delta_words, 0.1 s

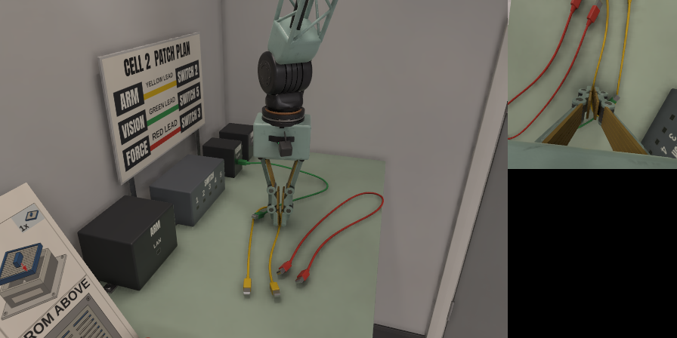R 60 500 793, 0 100 0, -99 0 13, 3. Base. Camera 525, 0 43 90, 100 0 0

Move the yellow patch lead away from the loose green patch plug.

R left 5 up 8 close 3 B500500500
